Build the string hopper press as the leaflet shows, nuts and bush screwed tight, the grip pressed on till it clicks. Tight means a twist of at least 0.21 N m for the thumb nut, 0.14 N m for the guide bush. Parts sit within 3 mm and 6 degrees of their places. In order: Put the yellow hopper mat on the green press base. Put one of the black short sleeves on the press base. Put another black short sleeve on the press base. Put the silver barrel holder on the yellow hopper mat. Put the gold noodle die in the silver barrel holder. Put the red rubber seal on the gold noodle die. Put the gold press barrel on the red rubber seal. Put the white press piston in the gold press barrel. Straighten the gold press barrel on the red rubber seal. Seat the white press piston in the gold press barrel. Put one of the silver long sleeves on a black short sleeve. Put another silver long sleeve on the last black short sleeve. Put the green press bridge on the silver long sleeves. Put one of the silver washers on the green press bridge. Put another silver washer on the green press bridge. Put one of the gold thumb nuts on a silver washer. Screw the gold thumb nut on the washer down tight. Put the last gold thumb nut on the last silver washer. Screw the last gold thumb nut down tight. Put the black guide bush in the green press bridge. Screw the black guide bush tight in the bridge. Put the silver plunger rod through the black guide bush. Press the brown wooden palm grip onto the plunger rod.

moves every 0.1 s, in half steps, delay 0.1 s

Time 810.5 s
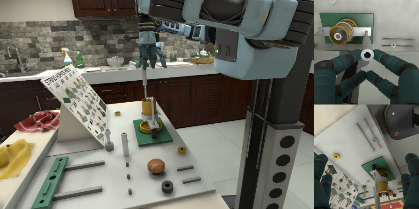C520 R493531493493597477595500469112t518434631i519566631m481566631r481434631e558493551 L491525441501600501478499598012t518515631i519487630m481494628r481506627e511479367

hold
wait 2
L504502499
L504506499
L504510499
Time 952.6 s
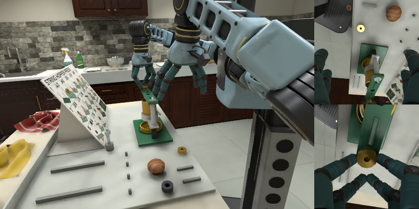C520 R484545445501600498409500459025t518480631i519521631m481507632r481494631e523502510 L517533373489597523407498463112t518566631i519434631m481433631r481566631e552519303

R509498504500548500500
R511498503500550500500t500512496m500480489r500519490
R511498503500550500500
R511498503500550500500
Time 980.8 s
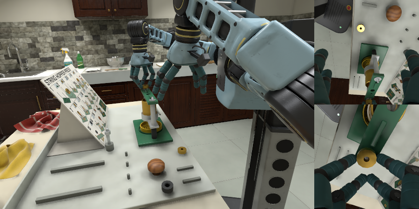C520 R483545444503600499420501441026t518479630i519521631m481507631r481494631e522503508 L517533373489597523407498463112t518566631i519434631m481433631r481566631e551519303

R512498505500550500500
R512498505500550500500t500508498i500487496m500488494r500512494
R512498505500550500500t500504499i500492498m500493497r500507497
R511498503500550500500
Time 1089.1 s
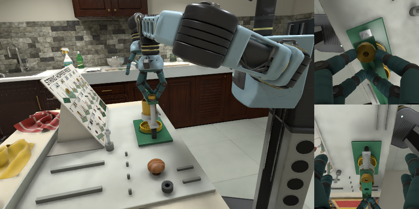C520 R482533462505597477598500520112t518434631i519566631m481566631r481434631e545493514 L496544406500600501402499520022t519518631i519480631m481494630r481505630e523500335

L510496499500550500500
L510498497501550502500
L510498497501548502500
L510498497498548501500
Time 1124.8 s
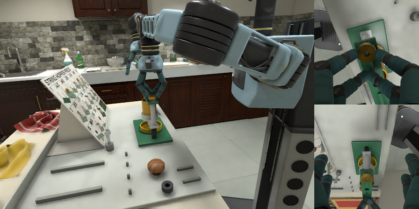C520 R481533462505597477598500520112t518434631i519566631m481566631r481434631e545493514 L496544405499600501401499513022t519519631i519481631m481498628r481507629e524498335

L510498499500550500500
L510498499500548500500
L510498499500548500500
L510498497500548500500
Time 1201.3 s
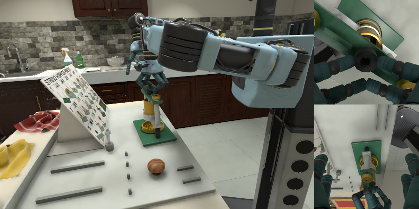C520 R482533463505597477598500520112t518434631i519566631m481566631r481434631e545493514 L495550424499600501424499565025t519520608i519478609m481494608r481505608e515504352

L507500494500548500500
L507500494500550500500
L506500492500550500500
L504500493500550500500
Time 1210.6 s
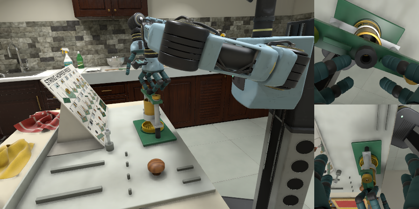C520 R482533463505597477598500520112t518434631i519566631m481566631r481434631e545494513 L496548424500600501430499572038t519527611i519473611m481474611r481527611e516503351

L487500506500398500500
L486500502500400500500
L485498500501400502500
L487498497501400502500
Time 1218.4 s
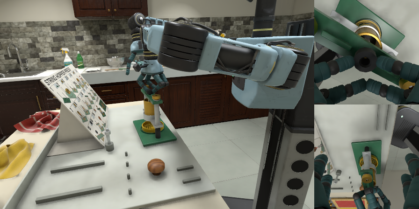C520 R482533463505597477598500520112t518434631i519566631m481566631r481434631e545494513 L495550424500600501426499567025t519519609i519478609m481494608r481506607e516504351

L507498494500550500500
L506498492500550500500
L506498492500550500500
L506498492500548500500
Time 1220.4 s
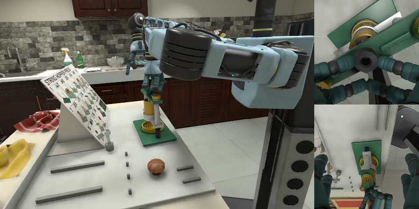C520 R482533463505597477598500520112t518434631i519566631m481566631r481434631e545494513 L496550419501600501532499595025t519520609i519479608m481494608r481506607e516507347

L498496492500548500500
L498496492500548500500
L498496492500548500500
L498496492500548500500
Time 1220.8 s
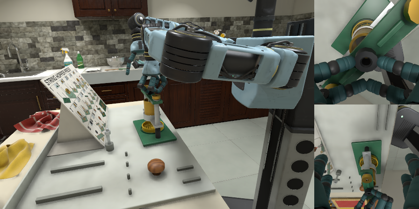C520 R482533463505597477598500520112t518434631i519566631m481566631r481434631e545494513 L496550418501600500555499584025t519520609i519479608m481494608r481506607e516508346

L496498493501550502500
L495498495501550502500
L495498495501550502500
L495498495500548500500
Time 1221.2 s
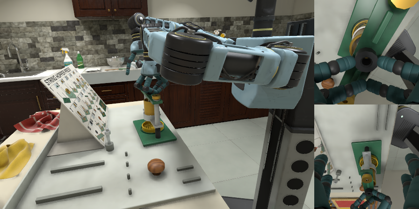C520 R482533462505597477598500520112t518434631i519566631m481566631r481434631e545494513 L495550417501600500579499562025t519520609i519479608m481494608r481506607e516509345

L495498495500548500500
L495498495500548500500
L495496495500548500500
L495498495500548500500e500496500
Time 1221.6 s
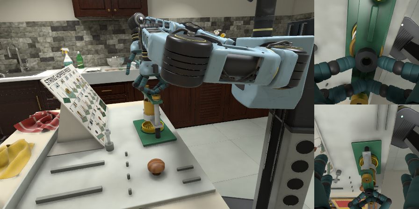C520 R482533463505597477598500520112t518434631i519566631m481566631r481434631e545494513 L494550417501600500592499540025t519520609i519479608m481494608r481506607e516510345

L495498497500548500500
L495498497500548500500
L493498498500550500500
L494498500500550500500
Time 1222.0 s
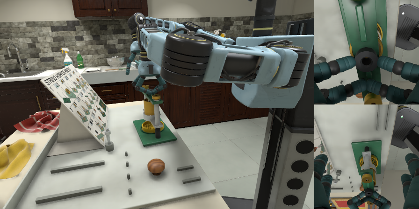C520 R482533463505597477598500520112t518434631i519566631m481566631r481434631e545493514 L492550416501600499600499509025t519520609i519479608m481494608r481506607e516510345

L494498500501550502500
L494498500501548502500
L494498500500548500500
L494498502500548500500
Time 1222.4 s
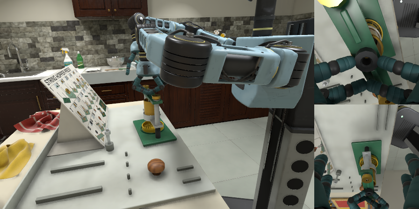C520 R482533463505597477598500520112t518434631i519566631m481566631r481434631e545493514 L491550417500600499599499483024t519520609i519479608m481494608r481506607e516510345

L494498502500548500500
L492498502500548500500
L493498504500548500500t500495498i500506497
L495498504500550500500
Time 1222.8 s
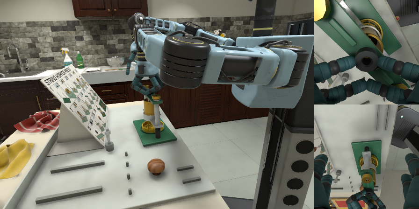C520 R482533463505597477598500520112t518434631i519566631m481566631r481434631e545493514 L490550417501600499588499453024t519520609i519479608m481494608r481506607e516511346

L495498504501550502500
L495498505500548500500
L495498505500548500500
L495498505500548500500
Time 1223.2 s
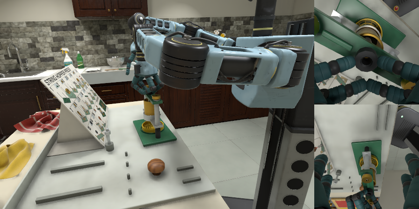C520 R482533463505597477598500520112t518434631i519566631m481566631r481434631e545493514 L489550418500600499574499432024t519520609i519479608m481494608r481506607e515511347

L495498505500546500500
L497498505500532500500
L499498502500518500500
hold
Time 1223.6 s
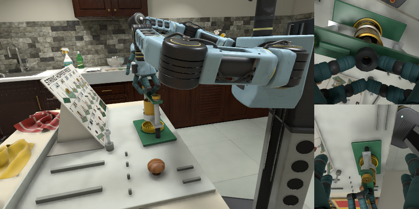C520 R482533462505597477598500520112t518434631i519566631m481566631r481434631e545493514 L488550419500600499555499417024t519520609i519479608m481494608r481506607e515512348

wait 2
Lt500496498i500505497m500503498r500497498
Lt500499499i500502499m500501499r500499499
Lt500501500i500499500m500499500r500501500
Lt500503500i500497500m500497500r500503500
Lt500504500i500496501m500495500r500505500
Lt500510505i500489508m500482503r500519503
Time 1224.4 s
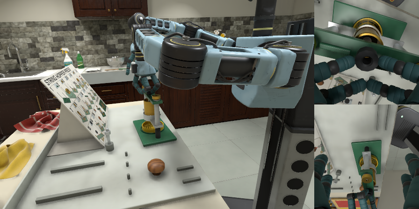C520 R482533463505597477598500520112t518434631i519566631m481566631r481434631e545493514 L488550419500600499554499416028t519522610i519478609m481492608r481507608e515512349

Lt500507503i500495504m500482503
Lt500506503i500497502
L504504499t500504502i500502498m500493501r500507501
hold
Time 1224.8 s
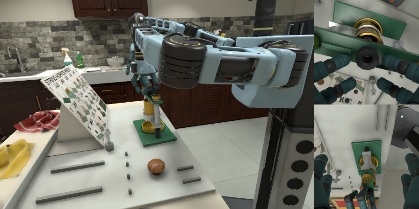C520 R482533463505597477598500520112t518434631i519566631m481566631r481434631e545493514 L488549419500600499554499416039t519527612i519472613m481475611r481525611e515511349

L504502499501496502500t500504503
L503500497501482502500t500503501
L505498496501464502500t500501500
L507498494500438500500t500497499i500503499m500503499r500497499
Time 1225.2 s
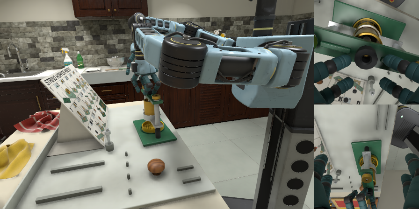C520 R482533462504597477598500520112t518434631i519566631m481566631r481434631e545493514 L489549418500600498556499417040t519529613i519473612m481473611r481527611e515511349

L512494492500418500500t500495498i500506498m500506498r500494498
L516492491501406502500t500494498i500508497m500508497r500492497e505488488
L519494493501402502500t500500499i500498500m500497501r500503501
L519496495501400502500m500495502r500505502
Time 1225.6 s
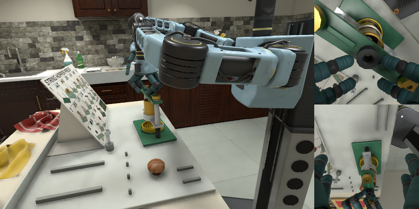C520 R482533463505597477598500520112t518434631i519566631m481566631r481434631e545493514 L490548417500600498589499454029t519524611i519479610m481479609r481521609e516510346

L518500497502398499500
L518500499502398499500i500497501
L517498501500398500500
L518498505500400500500
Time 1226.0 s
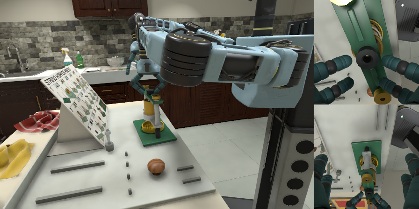C520 R482533463505597477598500520112t518434631i519566631m481566631r481434631e545493514 L492548417500600499600500504036t519526611i519474611m481474611r481526611e516509345

L517498508500400500500e501488504
L517498510500400500500
L515498510500398500500
L514500513500398500500
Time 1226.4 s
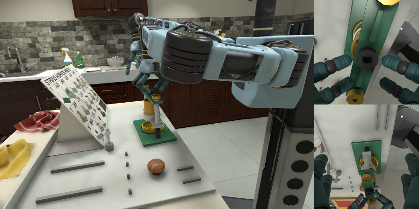C520 R482533463505597477598500520112t518434631i519566631m481566631r481434631e545493514 L494548417501600499581500559037t519527611i519473611m481473611r481527611e516508345

L510500514502398499500
L508500514500400500500
L506500515500400500500
L504500515500400500500e500486515
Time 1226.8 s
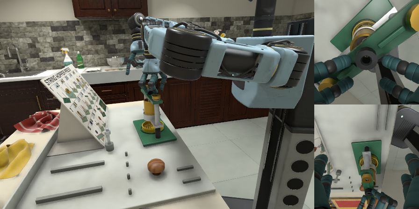C520 R482533463505597477598500520112t518434631i519566631m481566631r481434631e545493514 L496548419501600500534499594037t519527611i519473611m481473611r481527611e516507347

L502498516501398502500
L500498516501398502500
L498498515501398502500
L496498514500400500500
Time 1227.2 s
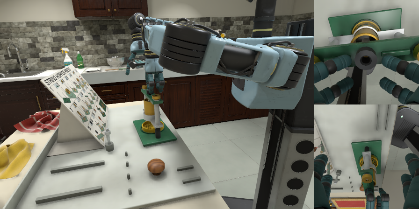C520 R482533463505597477598500520112t518434631i519566631m481566631r481434631e545494513 L496548422500600501475499597037t519527611i519473611m481473611r481527611e516504349

L493498512500400500500
L491498511500400500500
L488498510501398502500
L488498508501398502500
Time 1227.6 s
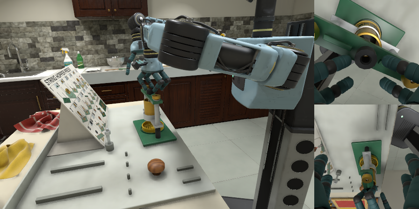C520 R482533463505597477598500520112t518434631i519566631m481566631r481434631e545494513 L495548424500600501425500567037t519527611i519473611m481473611r481527611e516503352

L487500506501398502500
L486500502500400500500
L485498500500400500500e502486506
L486498496500400500500
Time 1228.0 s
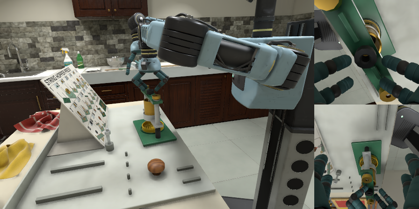C520 R482533463505597477598500520112t518434631i519566631m481566631r481434631e545494513 L493548425499600500400499506037t519527611i519473611m481473611r481527611e516501354

L488498495501398502500
L490500493501398502500
L489498491501398502500
L490498488500400500500
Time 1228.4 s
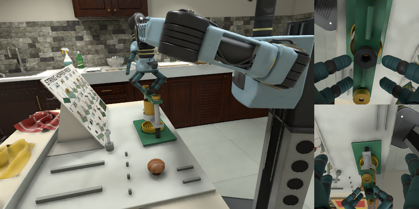C520 R482533463505597477598500520112t518434631i519566631m481566631r481434631e545493514 L490548425499600500414499448037t519527611i519473611m481473611r481527611e517499353

L490498486500402500500
L494500485500410500500
L496500487500420500500
L499500490500438500500
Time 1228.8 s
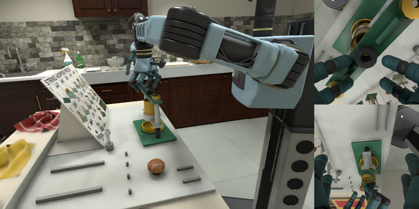C520 R482533463505597477598500520112t518434631i519566631m481566631r481434631e545494514 L489548423499600499450499414037t519527611i519473611m481473611r481527611e517498352

L500500492500456500500
L501498496501476502500
hold
hold
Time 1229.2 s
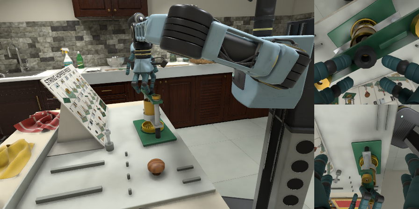C520 R482533463505597477598500520112t518434631i519566631m481566631r481434631e545493514 L488548422499600499478499402037t519527611i519473611m481473611r481527611e518497351

hold
hold
L502504501m500500499
L502508501m500499500
L502510501t500498499i500503499m500503499r500497499
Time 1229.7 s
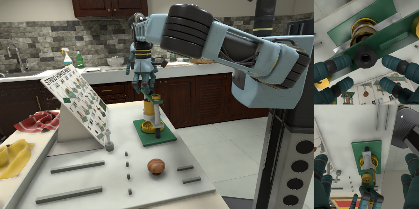C520 R482533463505597477598500520112t518434631i519566631m481566631r481434631e545493514 L488549422499600499479499402037t519527611i519473611m481473611r481527611e518497351

L502508501t500499499i500501499m500501499r500499499
Lt500498499i500503499m500503499r500497499
Lt500501500i500499500m500499500r500501500
Lt500499499i500503499m500502499r500498499
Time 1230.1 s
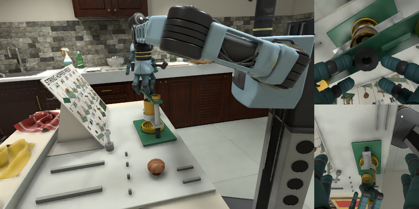C520 R482533463505597477598500520112t518434631i519566631m481566631r481434631e545493514 L488550422499600499479499402034t519525610i519475610m481475610r481525610e517498351

Lt500497499m500502499
Lm500503499r500497499
Lt500496499i500506499m500505499r500496499
Lt500495500m500505500r500494500
Lt500495500i500501500m500505500
Lt500501500m500505500r500495500
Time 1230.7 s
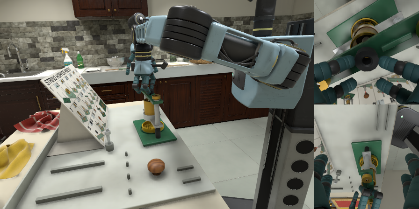C520 R482533463505597477598500520112t518434631i519566631m481566631r481434631e545493514 L488550422499600499479499402026t519521609i519479610m481479609r481521609e517498351

Lt500501499m500505500r500495500
Lm500505500r500495500
L502500499m500505500r500495500
Lm500505500r500495500
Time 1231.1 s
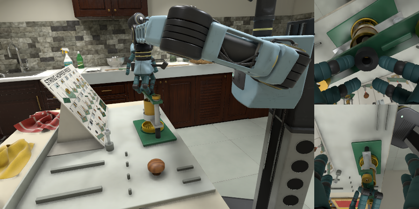C520 R482533463505597477598500520112t518434631i519566631m481566631r481434631e545494514 L488550422499600499479499402028t519522609i519478610m481485609r481515609e517498351

Lm500505500r500495500
Lm500505500r500495500
Lm500505500r500495500
Lm500505500r500495500
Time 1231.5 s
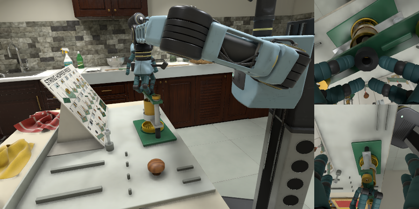C520 R482533463505597477598500520112t518434631i519566631m481566631r481434631e545493514 L488550422499600499479499402028t519522609i519478610m481491609r481509609e517498351

Lt500498499i500503498m500501498r500499498
Lt500497498i500506496m500503496r500497496
Lt500496498i500507496m500504496r500496496
Lr500496497
Li500507497
Lt500496498
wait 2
L502498501500516500500
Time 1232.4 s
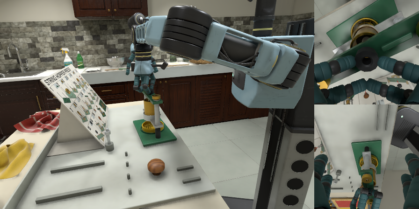C520 R482533463505597477598500520112t518434631i519566631m481566631r481434631e545493514 L488550422498600499479499402025t519520608i519480609m481494608r481506608e517498351

L504498505500532500500
L504498507500544500500
L504498507500548500500
L504498507500548500500
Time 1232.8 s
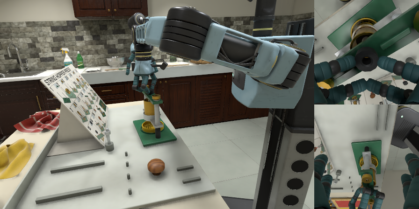C520 R482533463505597477598500520112t518434631i519566631m481566631r481434631e545493514 L488550423498600499465499406025t519520608i519479609m481494608r481506608e517498352

L506498507500548500500e498500509
L506498507499550498500
L505498505499550498500
L505498505500550500500
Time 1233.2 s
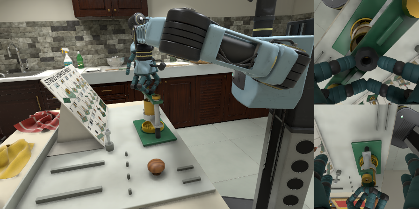C520 R482533463505597477598500520112t518434631i519566631m481566631r481434631e545494513 L489550424498600500440499420025t519520608i519479609m481494608r481506608e517499353

L507498504500548500500
L507498504500548500500
L507498504500548500500
L507498504500550500500
